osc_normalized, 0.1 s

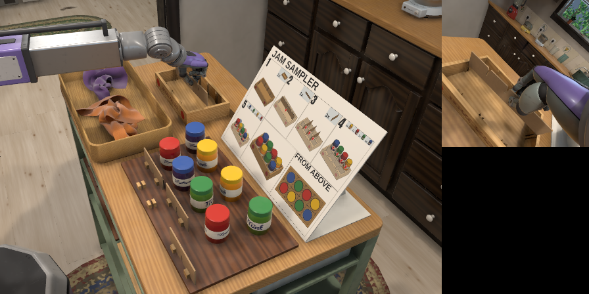R 784 -287 84, 15 6 -99, 99 -2 15, 0, tips 16 42 121, 23 59 122, 7 53 123, -8 29 64, -17 31 56. Base. Camera 14 -1176 769, 55 55 -63, 71 -70 2

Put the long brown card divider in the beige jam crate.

[-0.001, -0.001, -0.009, 0.018, -0.009, 0.000, 0.99, 0.000, 0.000, 0.000, 0.000, 0.000, 0.000, 0.000, 0.000, 0.000, 0.000, 0.000, 0.000, 0.000, 0.000, 0.000, 0.000, 0.000, 0.000]
